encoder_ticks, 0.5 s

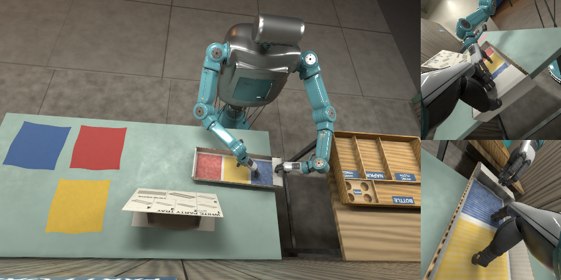R joints 52 11 -51 72 52 -59 -26, 551 -3 815, 7 -1 -100, 44 90 2, 96, tips 16 -10 122, 21 105 124, 4 106 125. L joints 70 29 -62 49 108 -77 -86, 564 181 870, -1 -14 -99, 7 99 -14, 33, tips 15 -23 124, 21 -71 125, 5 -70 125. Torso joints 305. Base. Camera 960 -376 2076, -42 11 -90, 0 99 13
2637,2173,1462,2867,2635,1374,1755,96,16,-10,122,21,105,124,4,106,125,2843,2373,1339,2607,3282,1167,1073,33,15,-23,124,21,-71,125,5,-70,125,305,0,0,2048

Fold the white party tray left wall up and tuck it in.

2637,2164,1454,2836,2637,1371,1744,86,16,-7,123,21,105,124,6,101,127,2847,2362,1337,2585,3282,1158,1062,32,15,-23,125,21,-70,125,4,-71,126,305,0,0,2048
